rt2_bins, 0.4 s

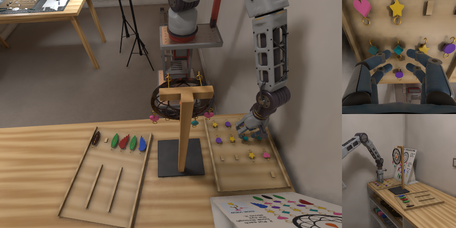R 802 246 851, 0 -1 -100, 0 -100 1, 33, tips 18 -24 146, 18 24 147, -18 24 147, -18 -24 147. Base. Camera 1146 -105 1551, -56 1 -83, 6 100 -2

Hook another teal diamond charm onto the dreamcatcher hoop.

0 128 128 126 129 128 128 189 128 128 128 128 128 128 128 128 128 128 128 128 128 128 128
